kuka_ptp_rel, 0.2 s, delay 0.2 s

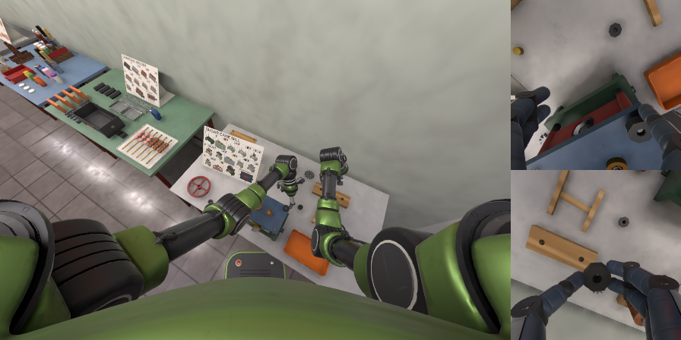R joints 13 9 89 -38 -88 -107, 511 -389 266, -3 2 -100, -4 100 2, 24, tips 0 -21 145, 12 20 146, -12 20 146. L joints -40 31 48 35 -99 61, 444 -165 221, 0 1 -100, -93 -37 0, 106, tips 0 61 146, 12 -62 147, -12 -62 146. Torso joints 845. Base. Head 0 60. Camera 105 -7 1094, 50 0 -87, 0 -100 0

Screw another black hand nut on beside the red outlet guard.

R: PTP_REL {A1 0.25, A2 0.20, A3 -0.43, A4 0.13, A5 0.27, A6 -0.09}
R: GRIP(9.2)
L: PTP_REL {A1 -0.04, A2 -0.93, A3 1.42, A4 0.03, A5 -0.45, A6 0.39}
L: GRIP(108.7)
SET_base({forward -0.5, left 0.3, turn_left 0.04})
